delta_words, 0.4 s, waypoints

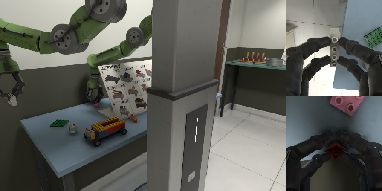R -307 392 1103, -10 99 11, -80 -2 -60, 10, tips 19 -13 146, 18 13 146, -18 14 147, -18 -11 146. L -546 231 717, -1 100 0, 66 1 75, 9, tips 18 13 145, 18 -13 145, -18 -12 145, -18 13 145. Base. Camera 413, 0 31 95, 100 0 0

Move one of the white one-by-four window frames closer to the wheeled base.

R right 12 down 2 away 6 tipaway 0 open 1t500502500i500500500m500501500r500490503 L away 1 ccw 1 close 9t500481490i500528485m500529484r500471484 B500500500
